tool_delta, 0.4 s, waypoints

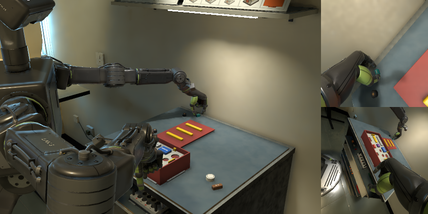R -59 536 747, 0 100 0, 14 0 99, 24, tips 15 20 124, 15 74 125, 7 44 74, -10 40 66, -22 39 60. L 171 611 1391, 0 100 0, -91 0 -42, 13, tips 15 -28 124, 16 -68 125, 6 -43 73, -10 -40 66, -21 -39 59. Base. Camera 640, -1 38 92, 100 2 0

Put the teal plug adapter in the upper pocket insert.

R500500500500500500499t500499500i500500500m500500500r500500500l500500499 L500500504500501499502t500501500i499501500m500500500r500500500l501500500 B500500500
